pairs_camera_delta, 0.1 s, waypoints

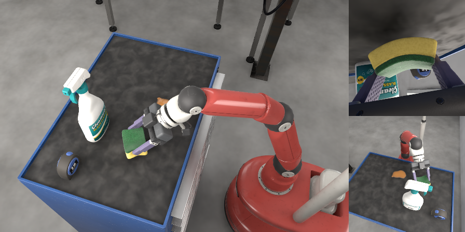R -118 71 885, -75 51 43, 24 81 -54, 73. Camera 1787, 0 -56 -83

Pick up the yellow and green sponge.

position x=+7 y=-28 z=+19 rotation rx=+0.1 ry=-0.4 rz=-0.9 grip=-1
